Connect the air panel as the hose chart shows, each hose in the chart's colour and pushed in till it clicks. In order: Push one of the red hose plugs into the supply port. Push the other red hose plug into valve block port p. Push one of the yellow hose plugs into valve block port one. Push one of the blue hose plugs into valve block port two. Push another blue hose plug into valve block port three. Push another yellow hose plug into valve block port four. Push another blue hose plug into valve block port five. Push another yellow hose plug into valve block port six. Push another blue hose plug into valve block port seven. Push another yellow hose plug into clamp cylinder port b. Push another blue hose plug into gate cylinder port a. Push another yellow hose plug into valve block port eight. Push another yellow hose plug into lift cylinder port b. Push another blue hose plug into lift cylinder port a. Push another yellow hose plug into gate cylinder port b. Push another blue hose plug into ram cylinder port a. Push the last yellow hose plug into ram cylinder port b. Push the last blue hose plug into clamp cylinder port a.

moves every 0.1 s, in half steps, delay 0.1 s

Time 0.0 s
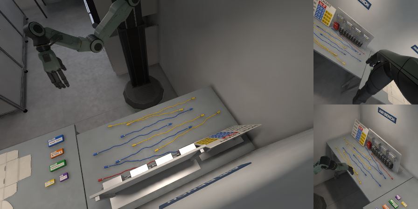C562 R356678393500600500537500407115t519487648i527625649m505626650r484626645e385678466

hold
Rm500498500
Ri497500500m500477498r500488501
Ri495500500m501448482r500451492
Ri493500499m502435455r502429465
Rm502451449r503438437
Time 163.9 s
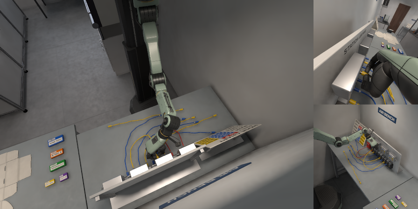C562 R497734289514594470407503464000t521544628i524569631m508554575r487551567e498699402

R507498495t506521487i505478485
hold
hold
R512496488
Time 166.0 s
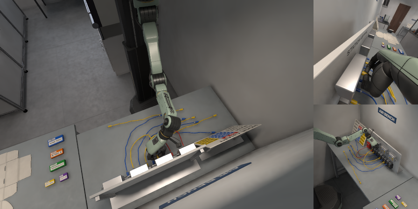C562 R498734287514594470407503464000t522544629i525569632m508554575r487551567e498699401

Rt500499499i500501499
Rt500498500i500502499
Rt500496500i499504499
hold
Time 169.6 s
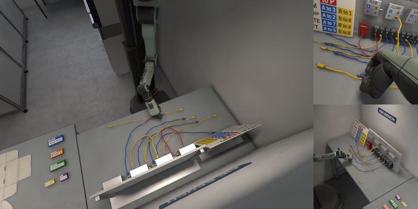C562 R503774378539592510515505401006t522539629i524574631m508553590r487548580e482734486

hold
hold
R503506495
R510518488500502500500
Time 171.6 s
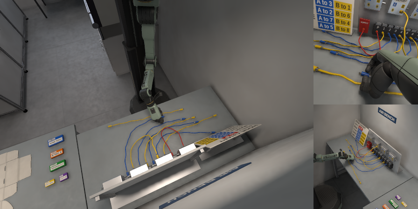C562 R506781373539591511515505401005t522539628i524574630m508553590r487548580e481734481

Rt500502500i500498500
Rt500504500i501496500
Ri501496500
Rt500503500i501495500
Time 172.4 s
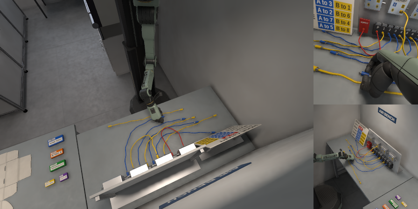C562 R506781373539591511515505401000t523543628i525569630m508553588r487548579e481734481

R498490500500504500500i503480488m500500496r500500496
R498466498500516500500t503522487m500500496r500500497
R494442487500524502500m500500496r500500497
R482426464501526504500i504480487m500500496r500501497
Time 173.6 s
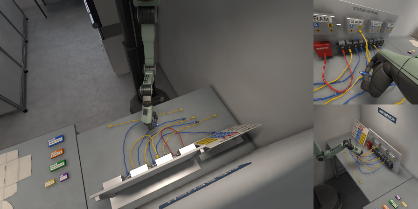C562 R492745342535593491458507410000t522544628i524569630m508553577r487550568e481732455

R466436429501534506500
R468440428501530504500
R467448424501526504500
R462466419501528504500
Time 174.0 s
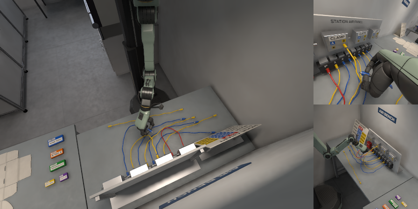C562 R484732326529594484437506423000t522544628i524569630m508554576r487552568e482725435

R459480414501530504500
R459488410501534506500
R461492409501536506500
R469498414501532504500
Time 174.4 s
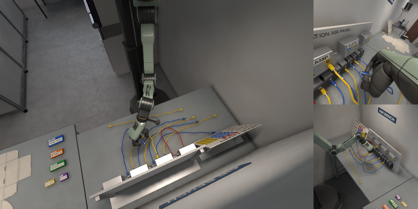C562 R474728306522595479420506441000t522544628i524569630m508554576r487552568e482715417

R481508422499528504500
R499522431499526504500
R511530447499520504500
R511520472499510504500
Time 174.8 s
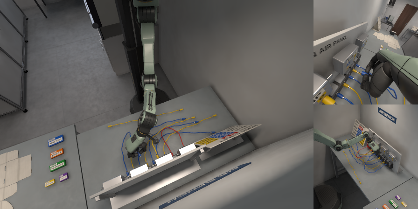C562 R471730289516596476409505459000t522544628i524569630m508554576r487552568e484702402

hold
hold
hold
hold
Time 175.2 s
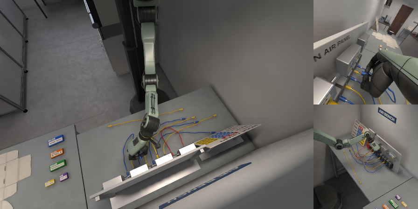C562 R472732287514596475408503461000t522544628i524569630m508554576r487552568e486699400

hold
hold
R500502500
hold
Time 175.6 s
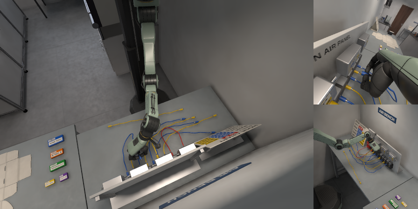C562 R472732287514596475408503461000t522544628i524569630m508554576r487552568e486699400

hold
hold
hold
R502500498
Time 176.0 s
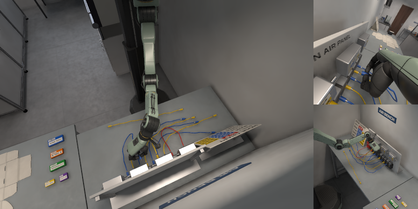C562 R472732287514596475408503461000t522544628i524569630m508554576r487552568e486699400

R508508485495504497500
R513514469489508496500
R511510470
R509502478498502498500
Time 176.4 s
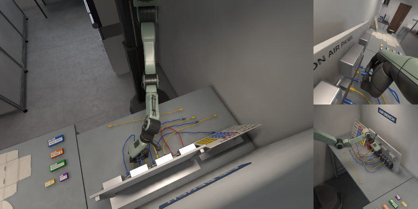C562 R474734282515594471407503464000t522544628i524569630m508554576r487552568e487698399

R508498487
R506498489
R505498491
R504500489
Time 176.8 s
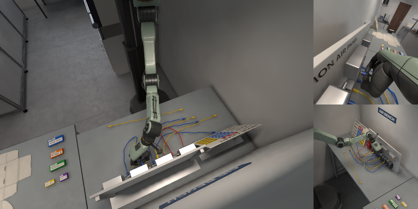C562 R475734279515594470407504465000t522544628i524569630m508554576r487552568e487694396

R506500489
R507498491
R509498490
R509498492
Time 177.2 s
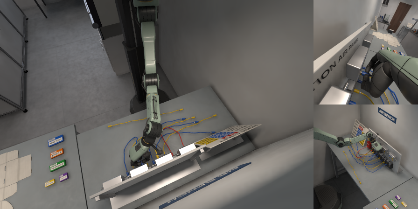C562 R476734279515594470407504465000t521544628i524569630m508554576r487552568e488693395

R509498492
hold
hold
R514498489
R520500485
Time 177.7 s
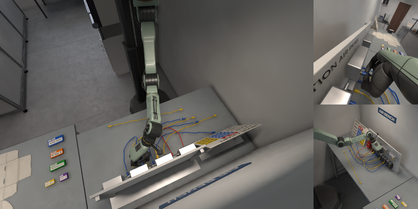C562 R476734279515594470406504465000t521544628i524569630m508554576r487552568e488692395

R521500480
R523502478
R519498481
R518494485
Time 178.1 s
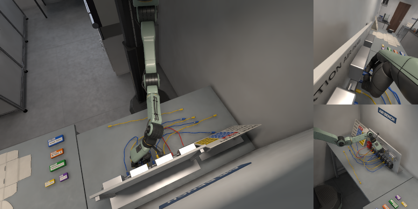C562 R477734277515594470406504466000t520545627i524570630m508554576r487552568e489690393

R513496492
R506498501
R503500504
R501500506
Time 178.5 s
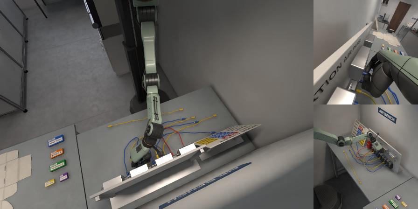C562 R477734277515594470406504465000t520545627i524570631m508554576r487552568e488691394

R501500506
hold
hold
hold
R501500504t501511495i502488494
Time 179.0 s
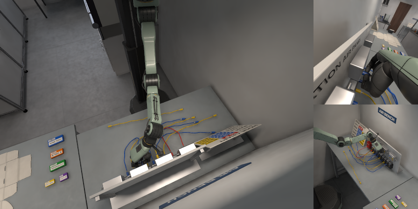C562 R477734277515594470407504465000t521545628i524570631m508554576r487552568e488692394

Rt499500500i500499500
R503500504t500499500i500501500
hold
Rt500499499i500501499
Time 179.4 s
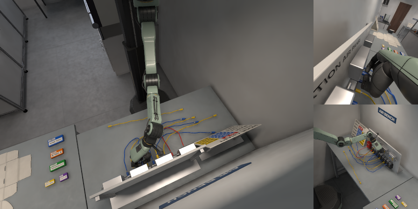C562 R477734278515594470407504465000t521544628i524571631m508554576r487552568e488692394

Rt500498500
R500500502t500496500i500502500
Rt500497500i500502500
Ri500502500
hold
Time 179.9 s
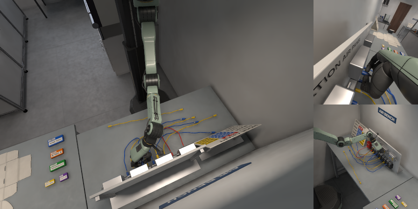C562 R477734278515594470407504464004t521541628i524573631m508554576r487552568e488692395

R498492502m500499505r500498504
R497478507t501499501i500499500m500500507r500497507
R491468520m500500507r500497508
R484466537m500500507r500498507
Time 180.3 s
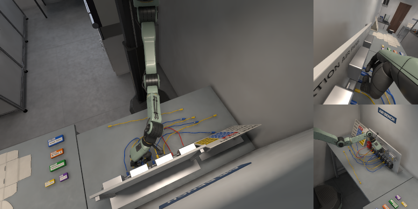C562 R477732279515594470407504465005t521540628i524574631m508553580r487550571e488693395

R475470555m500499506r500499505
R465476569500504500500
R453486581500510500500r500500502
R442502587500518500500m500500502
